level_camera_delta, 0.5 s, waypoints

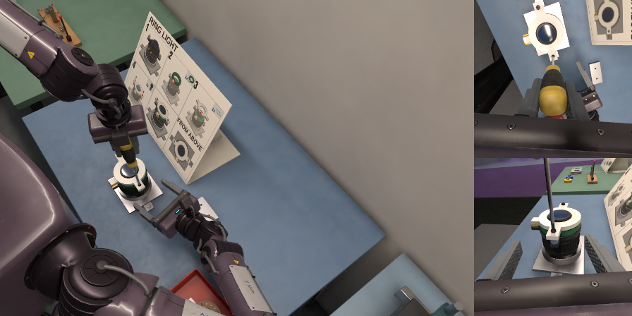R -182 948 477, -75 21 63, 65 0 76, 84. L -219 786 510, 0 100 0, 97 0 26, 28. Base. Camera 1937, 3 85 53, 100 -4 0

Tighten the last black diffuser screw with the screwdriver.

R500500500 L500499500500511500472 B500500500
